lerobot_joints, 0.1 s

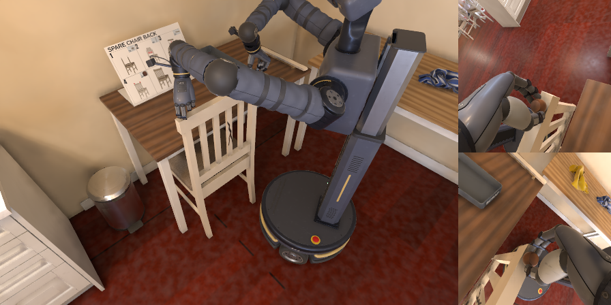R joints 110 21 -97 110 117 -107 -158, 392 -82 972, 9 19 -98, -41 -89 -21, 23, tips 15 27 123, 23 65 125, 6 65 124, -10 42 56, -22 42 51. L joints 121 31 -126 82 109 -100 158, 557 263 973, 11 -17 -98, 46 -86 20, 23, tips 16 -28 125, 24 -65 125, 5 -66 125, -10 -43 56, -22 -42 51. Torso joints 606. Base. Camera 52 943 1641, 28 -61 -74, -92 -40 -2
{"right_j1.pos": 109.6, "right_j2.pos": 21.4, "right_j3.pos": -97.1, "right_j4.pos": 109.7, "right_j5.pos": 116.5, "right_j6.pos": -107.4, "right_j7.pos": -158.1, "right_grip.pos": 24, "right_thumb_x.pos": 15.4, "right_thumb_y.pos": 27.0, "right_thumb_z.pos": 123.5, "right_index_x.pos": 23.3, "right_index_y.pos": 65.0, "right_index_z.pos": 124.7, "right_middle_x.pos": 6.4, "right_middle_y.pos": 65.3, "right_middle_z.pos": 124.3, "right_ring_x.pos": -9.9, "right_ring_y.pos": 42.5, "right_ring_z.pos": 56.1, "right_little_x.pos": -21.7, "right_little_y.pos": 41.9, "right_little_z.pos": 50.6, "left_j1.pos": 120.6, "left_j2.pos": 30.8, "left_j3.pos": -125.6, "left_j4.pos": 82.0, "left_j5.pos": 109.1, "left_j6.pos": -100.3, "left_j7.pos": 158.5, "left_grip.pos": 24, "left_thumb_x.pos": 15.8, "left_thumb_y.pos": -28.0, "left_thumb_z.pos": 124.5, "left_index_x.pos": 23.7, "left_index_y.pos": -65.5, "left_index_z.pos": 125.3, "left_middle_x.pos": 5.4, "left_middle_y.pos": -65.8, "left_middle_z.pos": 124.9, "left_ring_x.pos": -10.2, "left_ring_y.pos": -42.8, "left_ring_z.pos": 55.6, "left_little_x.pos": -22.0, "left_little_y.pos": -42.1, "left_little_z.pos": 50.7, "t1.pos": 605.9, "forward.pos": 0.0, "left.pos": 0.0, "turn_left.pos": 0.0}

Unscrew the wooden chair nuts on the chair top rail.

{"right_j1.pos": 109.4, "right_j2.pos": 21.0, "right_j3.pos": -97.1, "right_j4.pos": 110.6, "right_j5.pos": 114.7, "right_j6.pos": -108.2, "right_j7.pos": -162.4, "right_grip.pos": 9, "right_thumb_x.pos": 15.0, "right_thumb_y.pos": 43.7, "right_thumb_z.pos": 118.6, "right_index_x.pos": 22.7, "right_index_y.pos": 60.0, "right_index_z.pos": 123.3, "right_middle_x.pos": 6.3, "right_middle_y.pos": 58.4, "right_middle_z.pos": 122.2, "right_ring_x.pos": -10.0, "right_ring_y.pos": 41.9, "right_ring_z.pos": 56.5, "right_little_x.pos": -21.4, "right_little_y.pos": 41.9, "right_little_z.pos": 50.5, "left_j1.pos": 119.8, "left_j2.pos": 30.2, "left_j3.pos": -125.6, "left_j4.pos": 79.8, "left_j5.pos": 111.4, "left_j6.pos": -101.4, "left_j7.pos": 161.8, "left_grip.pos": 8, "left_thumb_x.pos": 18.5, "left_thumb_y.pos": -47.4, "left_thumb_z.pos": 118.7, "left_index_x.pos": 22.9, "left_index_y.pos": -56.9, "left_index_z.pos": 123.1, "left_middle_x.pos": 6.0, "left_middle_y.pos": -57.6, "left_middle_z.pos": 122.6, "left_ring_x.pos": -10.3, "left_ring_y.pos": -43.0, "left_ring_z.pos": 55.3, "left_little_x.pos": -21.4, "left_little_y.pos": -41.7, "left_little_z.pos": 51.1, "t1.pos": 604.3, "forward.pos": 0.1, "left.pos": 0.0, "turn_left.pos": 0.0}
